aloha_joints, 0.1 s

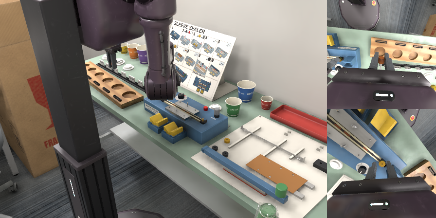R joints 2 -2 -45 88 -15 -91 16, 336 69 101, 0 0 -100, -69 72 0, 29. L joints 53 84 -91 133 -62 -28 129, 248 295 190, 0 0 -100, 5 100 0, 17. Torso joints 947. Base. Camera -479 -870 779, 56 65 -52, 73 -68 -6
[0.921, 1.465, -1.589, 2.318, -1.090, -0.482, 2.250, 0.15, 0.035, -0.035, -0.790, 1.538, -0.257, -1.585, 0.286, 0.26, 0.947, 0.000, 0.000, 0.000]

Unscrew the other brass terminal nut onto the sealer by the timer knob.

[0.921, 1.465, -1.589, 2.318, -1.091, -0.482, 2.250, 0.00, 0.035, -0.035, -0.795, 1.533, -0.256, -1.581, 0.288, 0.26, 0.947, 0.000, 0.000, 0.000]
